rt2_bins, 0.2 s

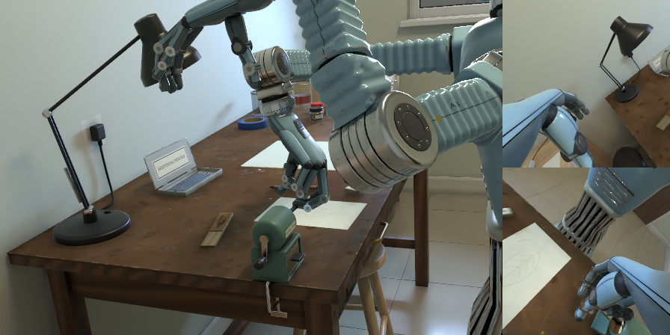R 463 125 97, 57 6 -82, -82 1 -57, 23, tips 16 69 128, 26 109 127, 7 109 127, -9 63 72, -20 61 63. L 485 352 357, 0 0 -100, -100 0 0, 108, tips 16 -23 126, 25 -155 127, 7 -155 127, -11 -156 122, -28 -156 103. Camera 83 1124 483, 40 -87 -29, -92 -39 -10

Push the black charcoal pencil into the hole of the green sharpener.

0 128 121 128 128 128 128 200 128 128 128 128 128 128 127 127 128 128 128 128 128 128 128 127 129 128 128 128 128 0 128 128 128 128 128 128 128 128 128 128 128 128 128 128 128
